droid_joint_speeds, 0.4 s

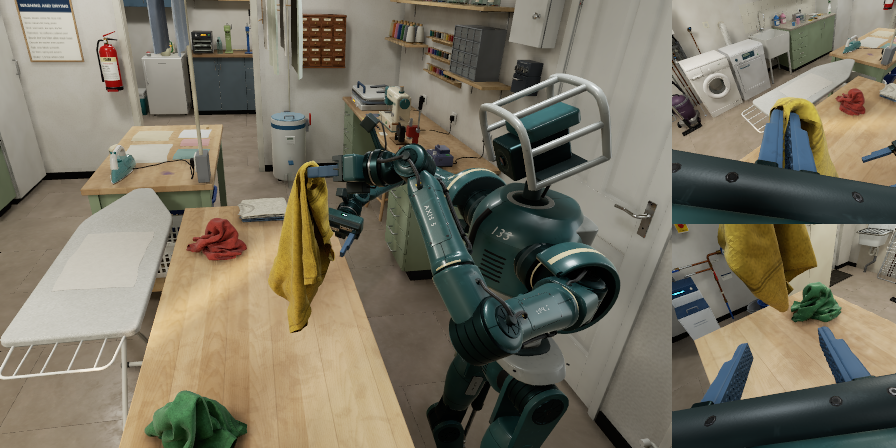R joints 60 82 -67 122 130 -23 -58, 459 -196 1169, 52 79 -32, 85 -51 12, 70. L joints 101 31 -56 104 64 -65 19, 523 14 1464, 76 -60 -26, -65 -68 -33, 5. Torso joints 503. Base. Camera 636 864 1790, -16 -88 -46, -99 17 2

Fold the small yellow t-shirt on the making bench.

[0.02, -0.17, -0.17, 0.04, -0.29, 0.55, 0.33, 0.36, 0.07, -0.16, -0.12, -0.13, -0.32, -0.14, 0.24, 1.00, 0.000, 0.000, 0.000, 0.000]
